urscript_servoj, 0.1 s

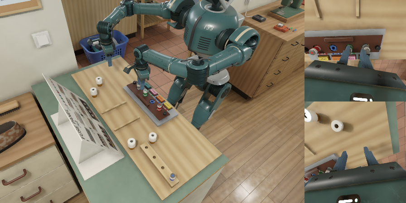R joints 79 56 -78 95 -96 93 52, 482 -303 133, -1 0 -100, -24 -97 0, 51. L joints 91 5 -100 87 -89 80 67, 423 -57 105, 1 0 -100, -25 -97 0, 32. Torso joints 434. Base. Camera 910 639 873, -44 -53 -73, -80 59 5
servoj([1.3768, 0.9747, -1.3640, 1.6656, -1.6714, 1.6308, 0.9146]) # right
rq_move(137) # right
servoj([1.5893, 0.0827, -1.7370, 1.5150, -1.5476, 1.4022, 1.1721]) # left
rq_move(182) # left
set_torso([0.434])
set_base([0.000, 0.000, 0.0000])

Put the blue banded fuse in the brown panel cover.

servoj([1.3858, 0.8962, -1.3802, 1.5763, -1.6880, 1.6181, 0.4913]) # right
servoj([1.6014, 0.2326, -1.7532, 1.5771, -1.5383, 1.3935, 1.0818]) # left
rq_move(173) # left
set_torso([0.436])
set_base([0.000, 0.000, 0.0002])
